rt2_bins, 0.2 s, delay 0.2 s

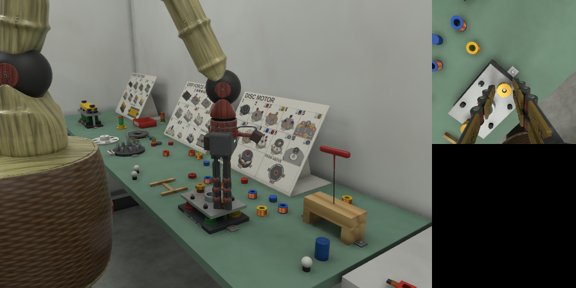R 454 -213 75, 0 0 -100, -62 -79 0, 37. Base. Camera 98 -934 449, 40 87 -28, 91 -42 -1

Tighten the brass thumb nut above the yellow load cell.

0 128 128 128 128 128 128 255 128 128 128
